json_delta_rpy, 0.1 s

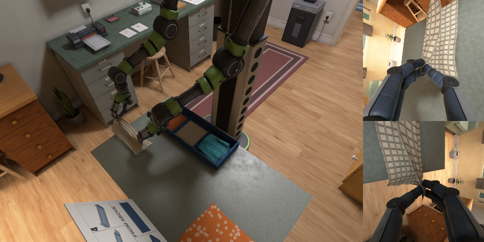R 628 -176 76, 65 20 -73, 74 5 67, 0, tips 0 -5 146, 12 5 147, -12 6 148. L 611 36 75, 64 -41 -66, -74 -6 -68, 0, tips 0 5 147, 12 -6 147, -12 -5 148. Base. Camera 828 678 950, -38 -52 -77, -75 65 -7

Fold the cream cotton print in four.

{"right": {"position": {"x": -3.0, "y": -0.1, "z": -5.7}, "rotation": {"roll": 0.1, "pitch": 0.4, "yaw": 0.0}}, "left": {"position": {"x": -2.9, "y": -0.3, "z": -5.3}, "rotation": {"roll": 0.4, "pitch": 0.9, "yaw": -0.2}}}
